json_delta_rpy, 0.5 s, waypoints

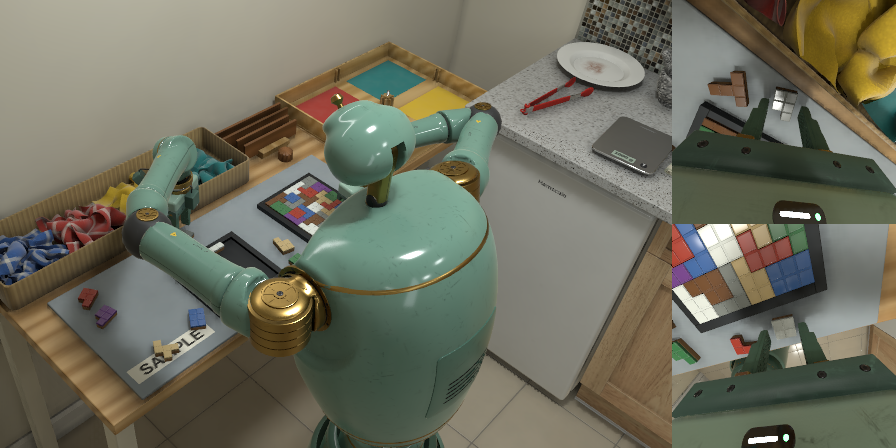R 350 -271 47, -1 0 -100, -9 -100 0, 40. L 609 57 44, 0 0 -100, 41 -91 0, 42. Base. Camera -439 812 1215, 46 -59 -67, -73 -67 9

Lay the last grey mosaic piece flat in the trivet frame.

{"right": {"position": {"x": 0.0, "y": 0.1, "z": 0.0}}, "left": {"position": {"x": 0.1, "y": 1.3, "z": -12.8}, "rotation": {"roll": 0.0, "pitch": -0.1, "yaw": 0.0}}, "base": {"forward": 0.2, "left": 0.2, "turn_left": 0.0}}
